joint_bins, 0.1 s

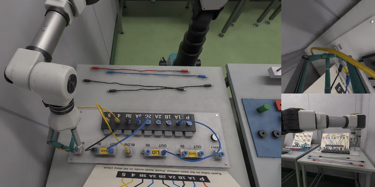R joints 93 67 -91 58 -98 62 60, 696 -633 91, 42 -20 -89, -30 89 -34, 0, tips 0 -7 200, 3 1 198, -7 2 199. Torso joints 304. Base. Camera 762 -381 654, -43 0 -90, 3 100 -1

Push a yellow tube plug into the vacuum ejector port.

128 128 128 127 128 128 128 0 128 128 128 128 128 128 128 128 128 128 128 128 128
